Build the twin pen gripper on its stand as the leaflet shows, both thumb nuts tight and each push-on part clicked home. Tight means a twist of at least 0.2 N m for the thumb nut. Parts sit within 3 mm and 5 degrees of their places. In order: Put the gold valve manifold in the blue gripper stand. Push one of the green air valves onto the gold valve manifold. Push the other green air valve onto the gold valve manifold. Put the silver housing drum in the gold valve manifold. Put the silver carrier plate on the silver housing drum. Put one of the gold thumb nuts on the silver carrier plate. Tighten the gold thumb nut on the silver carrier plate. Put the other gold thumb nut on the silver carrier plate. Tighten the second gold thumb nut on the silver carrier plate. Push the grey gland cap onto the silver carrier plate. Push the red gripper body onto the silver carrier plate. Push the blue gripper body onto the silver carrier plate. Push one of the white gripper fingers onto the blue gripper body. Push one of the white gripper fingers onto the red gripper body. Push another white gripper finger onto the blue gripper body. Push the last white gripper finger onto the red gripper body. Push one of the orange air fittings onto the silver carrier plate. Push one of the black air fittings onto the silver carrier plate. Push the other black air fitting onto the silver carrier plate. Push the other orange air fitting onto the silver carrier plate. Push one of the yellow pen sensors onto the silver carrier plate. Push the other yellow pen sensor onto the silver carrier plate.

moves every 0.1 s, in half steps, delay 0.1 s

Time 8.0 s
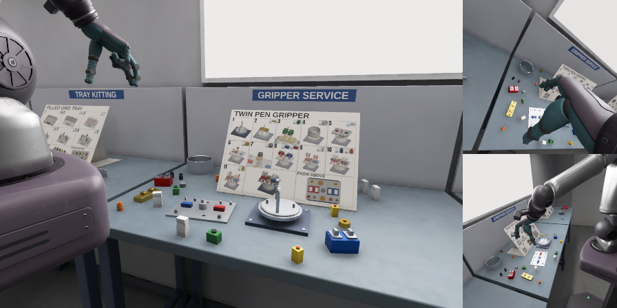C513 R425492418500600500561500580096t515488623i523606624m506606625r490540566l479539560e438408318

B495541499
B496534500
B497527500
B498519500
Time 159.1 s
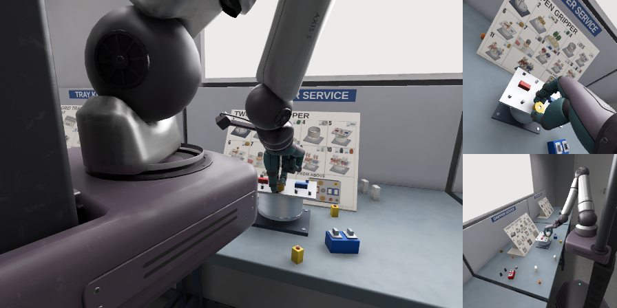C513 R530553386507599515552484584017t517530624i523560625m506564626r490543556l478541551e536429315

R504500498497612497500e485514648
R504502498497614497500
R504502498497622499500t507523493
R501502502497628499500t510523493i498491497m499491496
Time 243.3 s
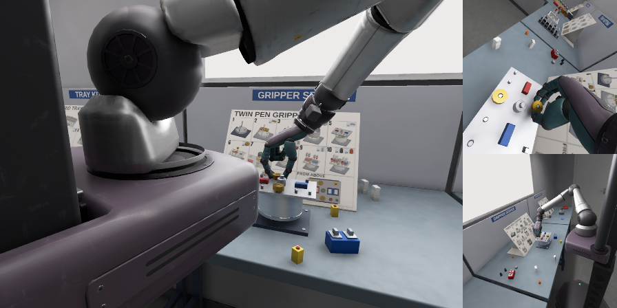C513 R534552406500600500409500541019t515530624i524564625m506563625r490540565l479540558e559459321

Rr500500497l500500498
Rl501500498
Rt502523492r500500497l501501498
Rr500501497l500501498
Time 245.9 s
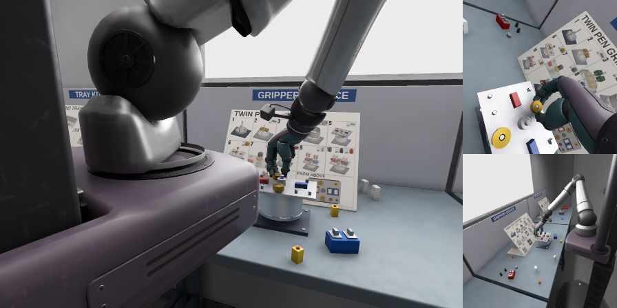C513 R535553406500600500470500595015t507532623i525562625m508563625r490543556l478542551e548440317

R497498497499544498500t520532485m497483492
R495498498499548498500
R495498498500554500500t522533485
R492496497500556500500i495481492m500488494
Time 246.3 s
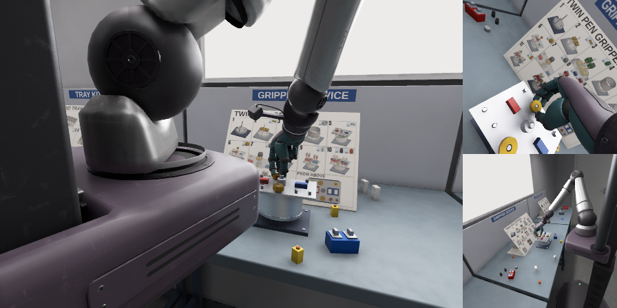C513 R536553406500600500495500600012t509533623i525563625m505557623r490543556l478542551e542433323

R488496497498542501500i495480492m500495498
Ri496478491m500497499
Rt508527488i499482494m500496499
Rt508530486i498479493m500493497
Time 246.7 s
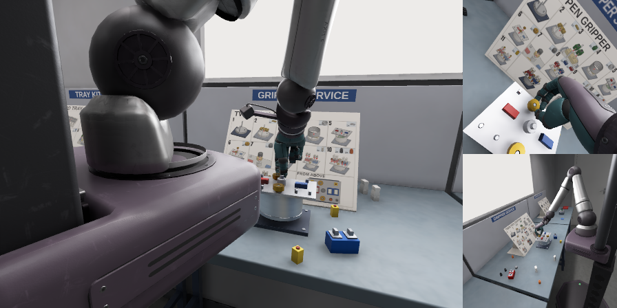C513 R537552406500600500518500598006t510536622i523564625m505551620r490543556l478542551e533427330

hold
Rt511526488i497479493
Rt510517494i499485495m500499500r499499502l500499501
Rt509499500i500497498m501511503r500498506l500499503
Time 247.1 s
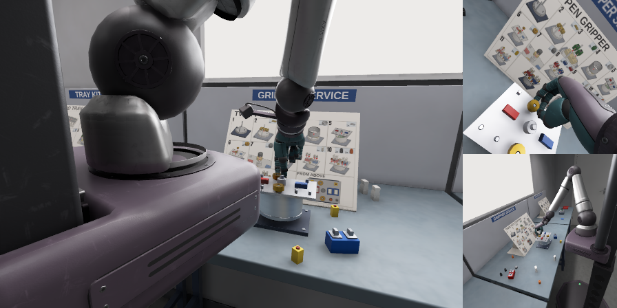C513 R536552406501600500519500598002t507540621i524563626m505550620r490543556l478542551e533426331

Rt508486503i499505499m501518504r500499506l501497506
Rt509484503i499506499m501519504r500498508l501498507
Rt511485503i500506500m500513503r500499505
Rt508491501m500504501r500499503
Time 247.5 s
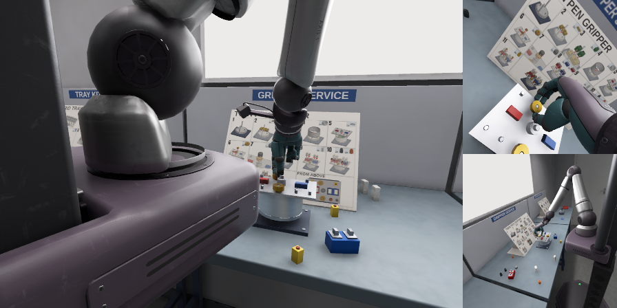C513 R534552406500600500518500598027t514526624i523568625m506568625r490541564l479539558e532426331

Rt502498500i500501500r500500501
Rt499501500i500499500r500500501
Rt497503500m500499500
Rt496502500
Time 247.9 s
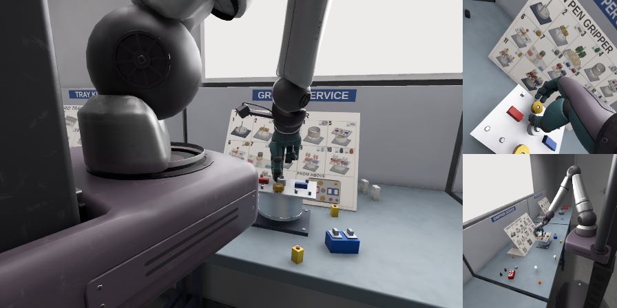C513 R534552406500600500518501598033t518523624i524570625m506570625r490540566l479539559e532426332

hold
Rt497500500
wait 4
R500500496t499498500
hold
hold
Rt498497500
Rt498496501
hold
R497490499
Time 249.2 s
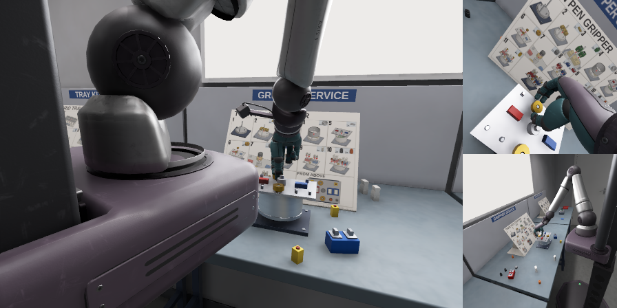C513 R534552406500600499518501598029t515526624i524569625m506570625r490540566l479539559e532426332

R494472501t499495500
R475462513t499494500i500501500m500501500
R446468532t500496500
R412486553t501500500
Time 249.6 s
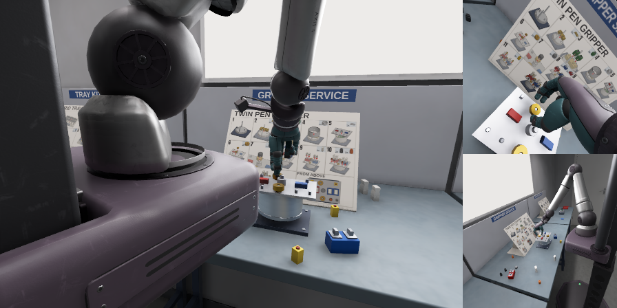C513 R532548407500600500518500598034t514521625i524570625m506570625r490540566l479539559e529423331

R388502570500498500500t501503500
R372514577
R366520579502496499500
R365524580e415514611
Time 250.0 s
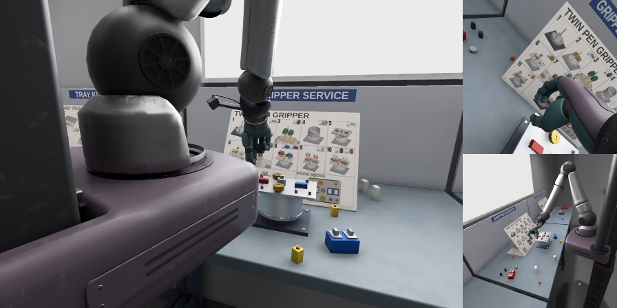C513 R514549419500600499517501599033t515523625i524570625m506570625r490540566l479539559e517420346

R365526580502496499500
R365526580500496500500
R365526580
R365526580500496500500
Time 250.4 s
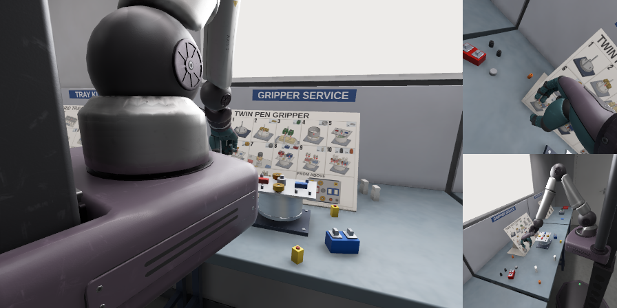C513 R491553434500600500515500599032t515523625i524570625m506570625r490540566l479539559e502423364

R368532578
R380538571e399546565
R399546559502498499500e421552560
R428550540
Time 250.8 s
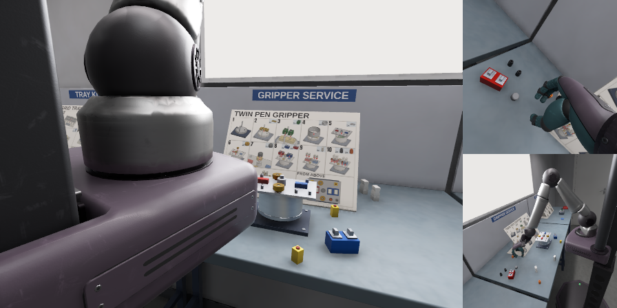C513 R469560447500600499513501599032t515523625i524570625m506570625r490540566l479539559e482429378

R456548523
R479538511
hold
hold
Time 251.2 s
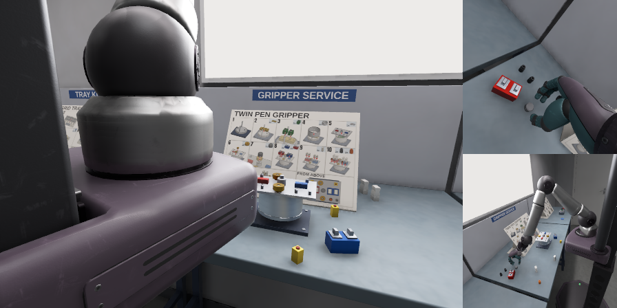C513 R462568452500600500513500599032t515523625i524570625m506570625r490540566l479539559e475437386

R498500496
hold
hold
R501512502
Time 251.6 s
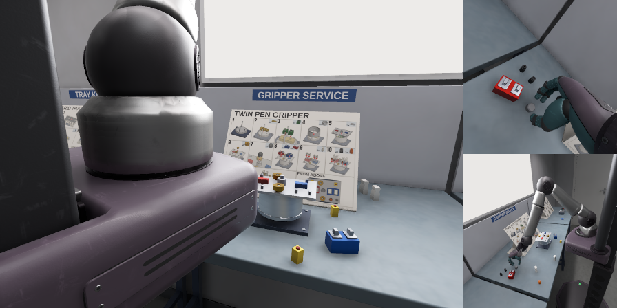C513 R461568452500600500513500599032t515523625i524570625m506570625r490540566l479539559e476438386

R500526504
R500536504
R499536503t500506500i500496500m500495500
R500530500
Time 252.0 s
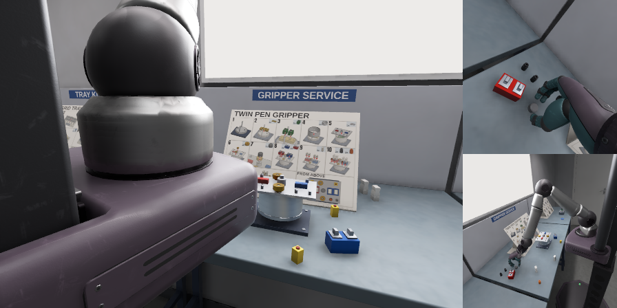C513 R461573453500600500513500599032t515523625i524570625m506570625r490540566l479539559e477441389

R499522498i500496500m500495500
R501512497t500505500i500496500m500494500
Rt500505500i500496500m500495500
Rt500505500i500496500m500494500
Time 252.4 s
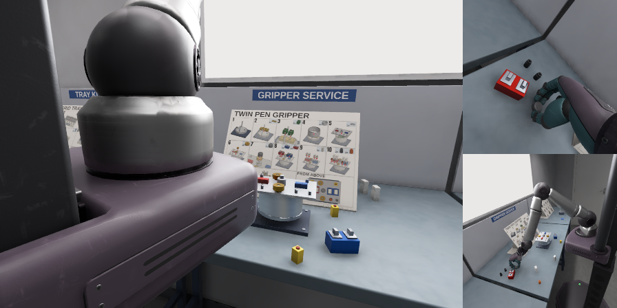C513 R461576453500600500513500599019t515530625i524565625m506563626r490540566l479539559e478445392

Rt500501499i500496500m500499499
Rt500500499i500495500m500500499
Rt501507498i500499499m500496498
Rt501516496i499496498m500492497r500500498l500501498
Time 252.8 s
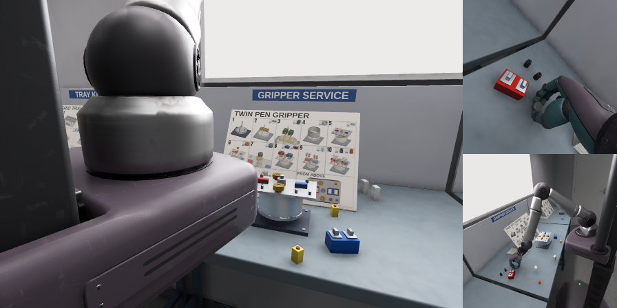C513 R461576453500600500513500599017t515530624i524561626m506562625r490540566l479539559e478445392

R500496496t502519495i499495498m500491497r500500497l501500497
R501478497i499493498l501500497
R503456497m499491497r500500497l501501498
R511428489i498492497r500500497l501500498
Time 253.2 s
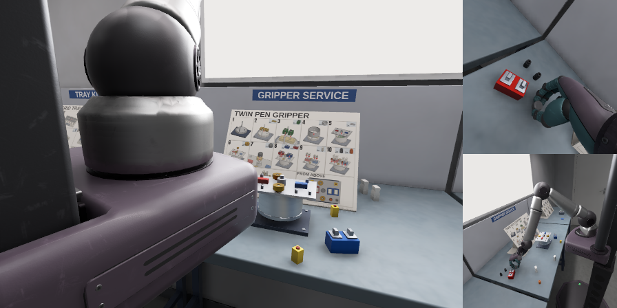C513 R461576453500600500513500599014t515533624i524563625m507561625r490540563l479539557e478444391

R523410477m499490496l500500498
R552402458t501517494i498492497r500500497l500500498
R580408437l500500498
R604428418t501519494i499491498r500501497l500501498
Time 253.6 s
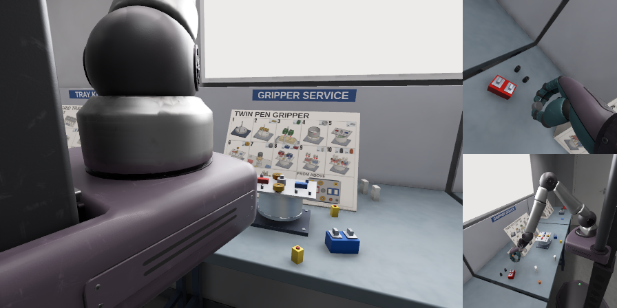C513 R466560449500600500513500599013t516533624i524562625m506561625r490540560l479540554e477433382

R616450409498498501500t501521492i498490497m500489495l500501498
R622466404r500501498
R624472403i498489496l500501499
R623474401r499501499
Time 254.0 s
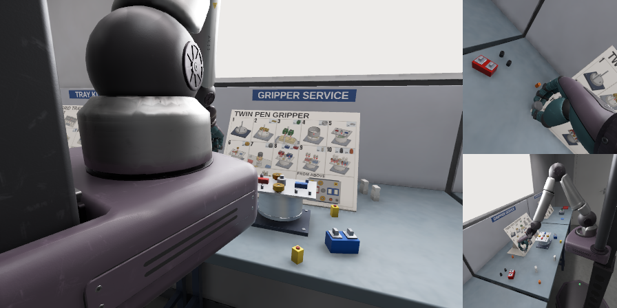C513 R483552436500600500512500599013t516534624i524562625m506561625r490541557l479541552e492423368

R619474403
R617476406500500500500
R612476411r500501499
R611478413
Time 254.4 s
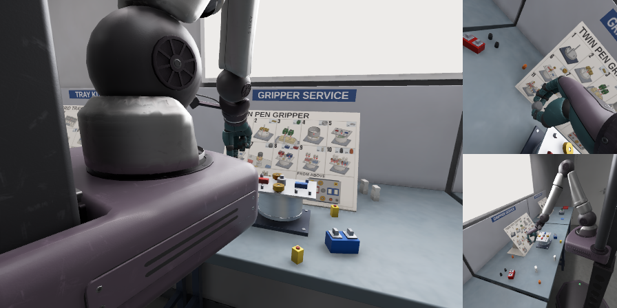C513 R504548420500600500512500599013t516534624i524562625m507561625r490542557l478541551e509418350

R609478414e564502379
R606482418e558510377
R597488421e554518381
R583496434e550524398
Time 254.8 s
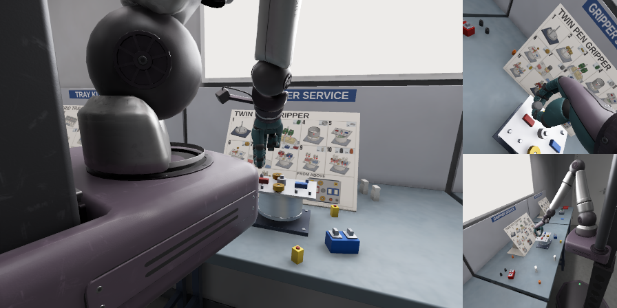C513 R524544404500600500512500599013t516534624i524562625m507561625r490542556l478541551e521418330

R563506449
R540510467
R519508483
hold
